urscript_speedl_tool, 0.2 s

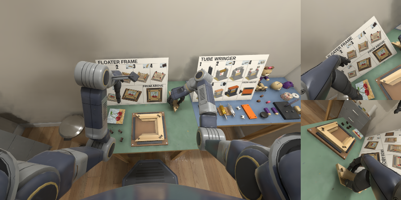R 160 657 400, 1 100 1, -100 1 -10, 25, tips 15 27 124, 24 66 125, 6 67 125, -10 41 58, -21 40 52. L -140 435 338, 0 100 0, 5 0 -100, 96, tips 15 12 123, 21 -106 124, 4 -106 125, -13 -107 122, -28 -104 102. Base. Camera 710, 0 84 54, 100 0 0

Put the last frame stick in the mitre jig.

speedl(in_tool([0.151, 0.013, -0.024, 0.00, -0.01, 0.12]), a=5) # right
rq_move(228) # right
set_thumb([0.000, 0.000, 0.000]) # right
set_index([0.000, 0.000, 0.000]) # right
set_middle([0.000, 0.000, 0.000]) # right
set_ring([0.001, 0.005, -0.012]) # right
set_little([0.000, 0.000, 0.000]) # right
speedl(in_tool([0.000, 0.002, -0.001, 0.00, 0.00, 0.00]), a=5) # left
rq_move(0) # left
set_thumb([0.000, 0.000, 0.000]) # left
set_index([0.000, 0.000, 0.000]) # left
set_middle([0.000, 0.000, 0.000]) # left
set_ring([0.000, 0.000, 0.000]) # left
set_little([0.000, 0.000, 0.000]) # left
set_base([0.000, 0.000, 0.00])
